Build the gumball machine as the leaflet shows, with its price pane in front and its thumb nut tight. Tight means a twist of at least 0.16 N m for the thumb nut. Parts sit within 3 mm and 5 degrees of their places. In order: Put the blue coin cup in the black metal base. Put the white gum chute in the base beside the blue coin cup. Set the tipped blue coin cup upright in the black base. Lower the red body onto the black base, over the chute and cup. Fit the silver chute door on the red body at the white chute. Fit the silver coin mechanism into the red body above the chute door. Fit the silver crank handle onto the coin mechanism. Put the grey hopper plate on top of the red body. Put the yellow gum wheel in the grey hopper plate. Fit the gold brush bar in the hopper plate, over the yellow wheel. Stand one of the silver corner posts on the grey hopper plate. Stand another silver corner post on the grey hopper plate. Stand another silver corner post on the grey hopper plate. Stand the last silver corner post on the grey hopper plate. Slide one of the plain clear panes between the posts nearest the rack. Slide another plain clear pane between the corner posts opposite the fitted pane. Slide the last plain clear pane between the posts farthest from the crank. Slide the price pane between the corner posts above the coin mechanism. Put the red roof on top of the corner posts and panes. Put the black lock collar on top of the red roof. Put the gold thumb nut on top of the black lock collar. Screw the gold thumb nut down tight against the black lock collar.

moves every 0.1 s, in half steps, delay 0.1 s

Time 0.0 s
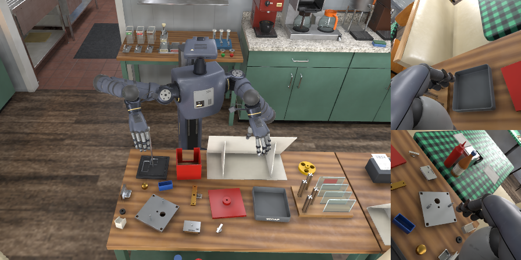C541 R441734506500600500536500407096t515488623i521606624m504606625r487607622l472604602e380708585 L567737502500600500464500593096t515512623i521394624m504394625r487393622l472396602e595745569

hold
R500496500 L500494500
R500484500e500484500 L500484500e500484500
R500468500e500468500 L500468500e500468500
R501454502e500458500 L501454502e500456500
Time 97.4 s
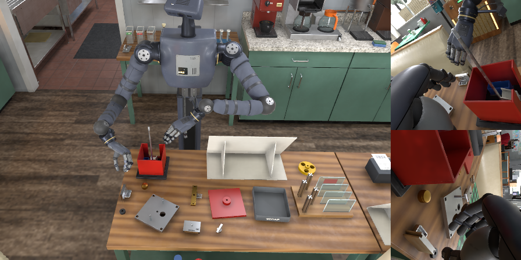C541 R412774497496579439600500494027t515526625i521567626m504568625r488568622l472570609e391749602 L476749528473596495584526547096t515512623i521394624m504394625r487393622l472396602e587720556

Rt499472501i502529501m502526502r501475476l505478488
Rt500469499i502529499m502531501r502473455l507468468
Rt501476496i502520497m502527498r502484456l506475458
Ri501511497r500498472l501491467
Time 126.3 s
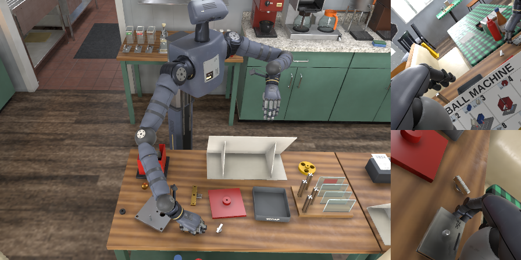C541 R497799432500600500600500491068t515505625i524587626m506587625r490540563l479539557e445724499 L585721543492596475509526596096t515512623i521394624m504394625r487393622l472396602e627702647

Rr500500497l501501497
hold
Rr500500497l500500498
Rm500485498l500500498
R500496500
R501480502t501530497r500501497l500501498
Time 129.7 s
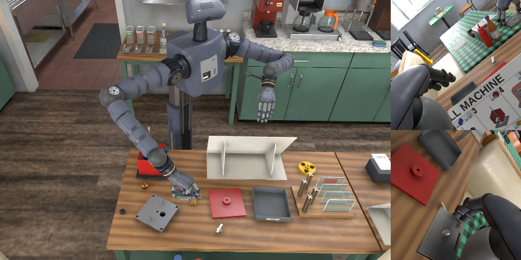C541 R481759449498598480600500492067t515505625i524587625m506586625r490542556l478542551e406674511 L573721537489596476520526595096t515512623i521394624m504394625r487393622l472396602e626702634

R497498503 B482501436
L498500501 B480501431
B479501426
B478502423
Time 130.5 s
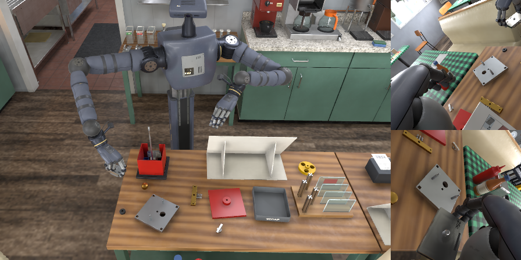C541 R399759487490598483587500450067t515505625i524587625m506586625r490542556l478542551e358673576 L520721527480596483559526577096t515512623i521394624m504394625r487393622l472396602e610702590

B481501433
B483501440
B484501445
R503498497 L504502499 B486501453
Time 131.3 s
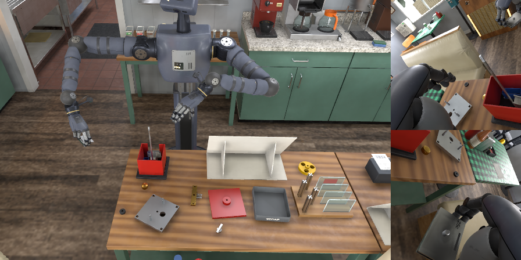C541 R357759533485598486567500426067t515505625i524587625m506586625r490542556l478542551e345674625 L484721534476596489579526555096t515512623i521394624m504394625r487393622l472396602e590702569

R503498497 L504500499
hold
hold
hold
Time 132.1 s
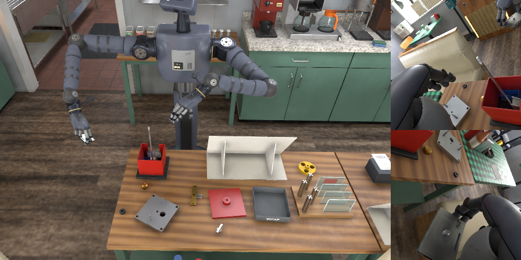C541 R360758534483596479570497428067t515505625i524587625m506586625r490542556l478542551e345668626 L483722534476596490579526555096t515512623i521394624m504394625r487393622l472396602e590703569

R553494527475486510500 L496522495501502502500
R553498527473486511500 L496520495501502502500
R553500524474486513500 L495518497500502500500
R553502521476486512500 L495518497500502500500
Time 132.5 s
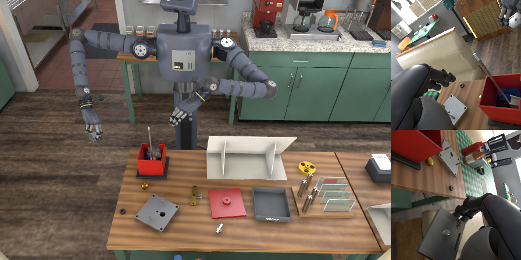C541 R372757539477588459577491437067t515505625i524587625m506586625r490542556l478542551e346666632 L482727533475596491580526554096t515512623i521394624m504394625r487393622l472396602e589706569

R555502520476486512500 L496518495
R557498521473486511500 L498518494500502500500
R559498519473486511500 L498518494
R562500514473486511500 L497520497500502500500
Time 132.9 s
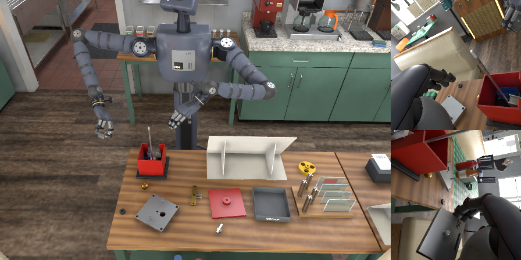C541 R384757543475576440584487448067t515505625i524587625m506586625r490542556l478542551e345670635 L481731531475596491581526552096t515512623i521394624m504394625r487393622l472396602e589708569

R560504511476486512500 L495520497501502502500
R557504508476486512500 L495520497501502502500
R558504505473486511500t502530497i498485499m500486498r500501500 L496520495
R556504506473486511500 L495520497500502500500
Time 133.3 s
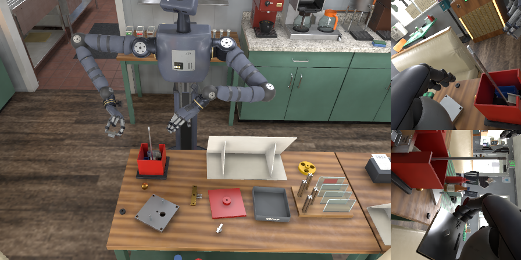C541 R397757544476560424590486460067t515505625i524586625m506586625r490542556l478542551e344677631 L480736531474596492582526551096t515512623i521394624m504394625r487393622l472396602e588710570

R558502505474486513500 L495518497
R559502504476486512500 L496518495500502500500
R560504501475486510500 L496520495
R561508500473484511500 L495520497501502502500
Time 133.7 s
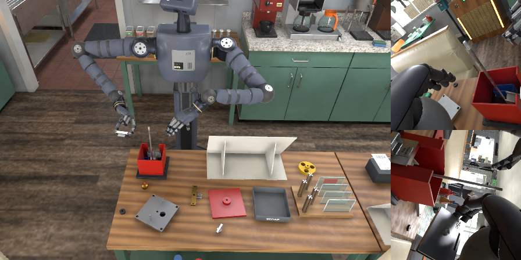C541 R410757544480542411595487472067t516505625i523587625m507586625r490543556l478542551e345689627 L479740530474596493583526550096t515512623i521394624m504394625r487393622l472396602e587712570

R564508500474486513500 L496520495
R564506500474486513500e514560473 L496520495500502500500
R565506501473486511500 L496520495500504500500
R567508500475486510500 L495518494
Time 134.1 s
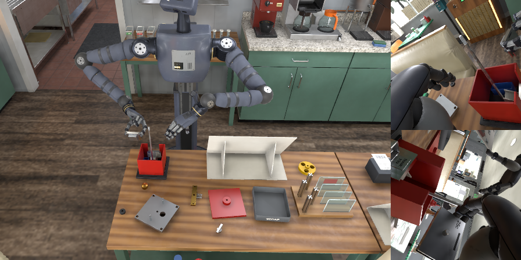C541 R424758544487521403599492485067t516505625i523587625m507586625r490543556l478542551e348703622 L478744529474596494583526549096t515512623i521394624m504394625r487393622l472396602e586714570

R570514501478486510500t499530497 L493520495
R570514498479488509500 L495520497500502500500
R560512495487494506500 L497514497
R545510495 L500508497
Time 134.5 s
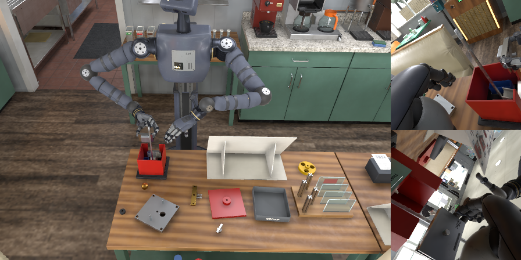C541 R440760543495504400600498495067t516505625i523587625m507586625r490543556l478542551e354717617 L477749527474596495584526548096t515512623i521394624m504394625r487393622l472396602e584715570

R523506497 L500504500
hold
hold
hold
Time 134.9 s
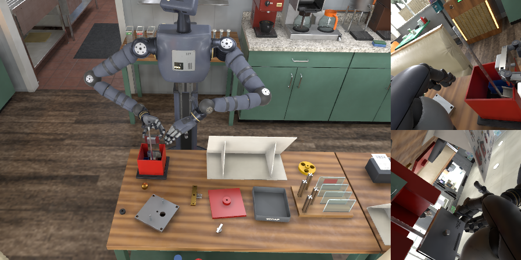C541 R444761542495503400600498495067t515505625i523587625m507586625r490543556l478542551e356720616 L477750527473596495584526548096t515512623i521394624m504394625r487393622l472396602e584716570

hold
hold
R503502503499498498500
R504504505496498498500
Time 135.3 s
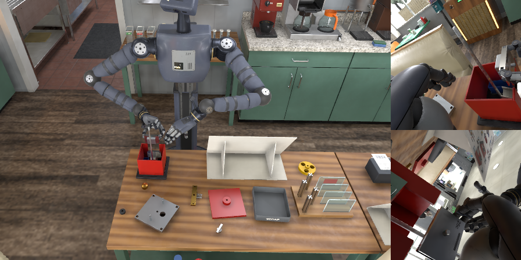C541 R444761543496503400600498496067t515505625i523587625m507586625r490543556l478542551e356720616 L477749527473596495584526548096t515512623i521394624m504394625r487393622l472396602e584716570

R504506505495498497500
R504506502495498497500
R503504500
hold
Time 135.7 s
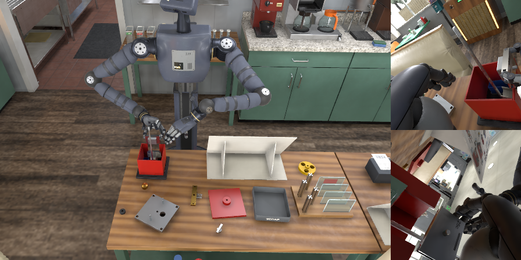C541 R445762543497500400600496497067t515505625i523587625m507586625r490543556l478542551e357722616 L477749527473596495584526548096t515512623i521394624m504394625r487393622l472396602e584716570

hold
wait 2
R500502500
R499504498
R499506498
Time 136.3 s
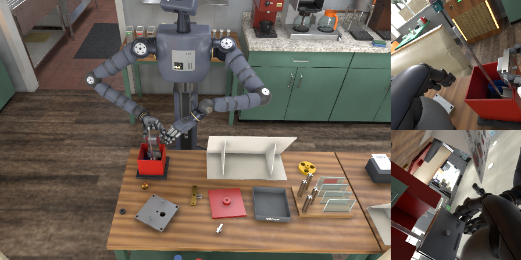C541 R445763543497500400600496497067t515505625i523587625m507586625r490543556l478542551e357722616 L477749527473596495584526548096t515512623i521394624m504394625r487393622l472396602e584716570

R500506500
hold
R501500502
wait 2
R498498501
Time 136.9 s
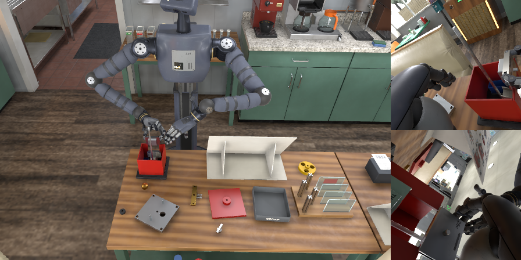C541 R445764543497500400600496497067t515505625i523587625m507586625r490543556l478542551e357722616 L477749527473596495584526548096t515512623i521394624m504394625r487393622l472396602e584716570

R496498501497500500500
hold
hold
R500502500500500503500
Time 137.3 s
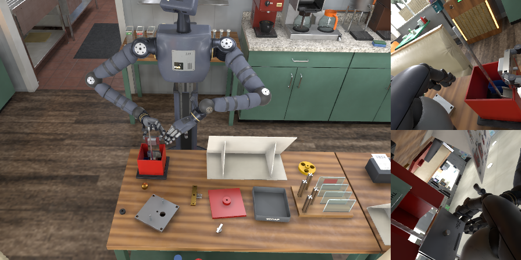C541 R444764543497499400600496497067t515505625i523587625m507586625r490543556l478542551e357722616 L477749527474596495584526548096t515512623i521394624m504394625r487393622l472396602e584716570

R500502500501500504500
R502504499501500504500
R503504500499500506500
hold
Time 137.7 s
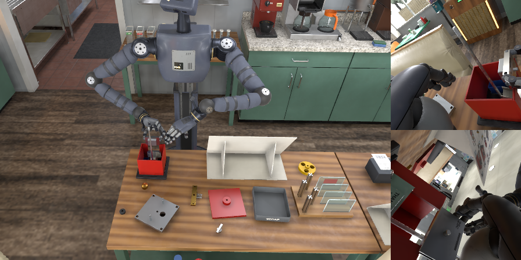C541 R445765543497499400600499497067t515505625i523587625m507587625r490543556l478542551e357722616 L477749527473596495584526548096t515512623i521394624m504394625r487393622l472396602e584716570

R500500500 L500500500
hold
hold
R500502500
R500506500
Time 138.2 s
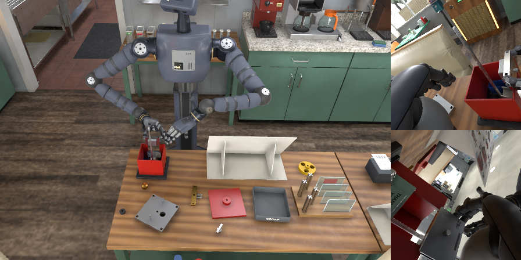C541 R445765543497499400600500497067t515505625i523587625m507587625r490543556l478542551e358723616 L477750527473596495584526548096t515512623i521394624m504394625r487393622l472396602e584716570

R501508502
R501510502
R501512502
R501512502
